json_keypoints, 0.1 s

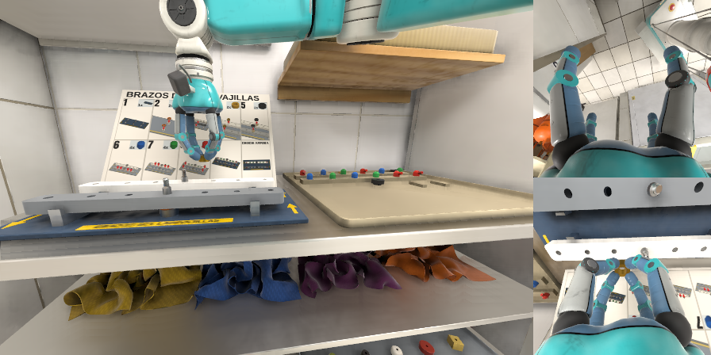R 515 -148 100, 6 -5 -100, 96 28 5, 16, tips 0 -14 123, 15 0 123, 0 15 123, -15 0 123. L 296 340 127, 0 0 -100, 0 -100 0, 126, tips 0 73 123, 73 0 123, 0 -73 123, -73 0 123. Base. Head -34 12. Camera 155 -52 123, 81 -55 -20, -56 -83 0
{"right": {"points": [507.7, -142.3, 219.5, 497.8, -153.4, 99.0, 532.8, -143.3, 100.7], "thumb": [0.0, -14.4, 122.8], "index": [14.9, 0.0, 123.1], "middle": [0.0, 15.4, 123.0], "ring": [-14.8, 0.0, 123.2]}, "left": {"points": [296.6, 340.2, 247.2, 296.0, 267.2, 127.2, 296.0, 413.3, 127.3], "thumb": [0.0, 72.7, 123.1], "index": [72.8, 0.0, 123.1], "middle": [0.0, -72.8, 123.1], "ring": [-72.8, 0.0, 123.1]}, "base": [0.0, 0.0, 0.000], "head": [-0.599, 0.203]}

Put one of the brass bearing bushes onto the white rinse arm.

{"right": {"points": [528.4, -118.3, 214.8, 520.3, -122.4, 94.7, 540.6, -116.0, 95.0], "thumb": [0.0, -9.0, 120.4], "index": [6.3, 0.0, 119.4], "middle": [0.0, 5.4, 118.1], "ring": [-5.3, 0.0, 118.6]}, "left": {"points": [296.4, 340.0, 247.4, 295.8, 266.9, 127.5, 295.8, 413.0, 127.4]}}
